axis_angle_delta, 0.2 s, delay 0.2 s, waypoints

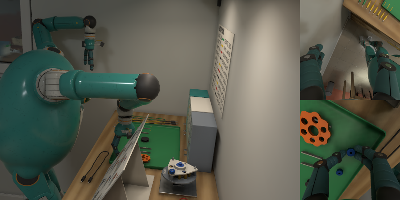R 312 -170 21, 0 -1 -100, -100 -3 0, 20, tips 0 -19 146, 12 18 147, -12 18 147. L 253 375 299, 0 0 -100, 0 -100 0, 126, tips 0 75 145, 12 -74 147, -12 -74 147. Base. Camera -59 -1386 691, 35 88 -31, 94 -34 7

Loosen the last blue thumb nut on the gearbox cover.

right position: 0.0 0.0 0.1; rotation: 0.46 0.72 0.52 0.2; gripper: 3.0; thumb: 0.0 -0.5 0.0; index: 0.0 0.5 0.0; middle: 0.0 0.6 0.0
left position: 0.0 0.0 0.0; rotation: -0.68 0.73 0.04 0.3
base: 0.0 0.0 0.0
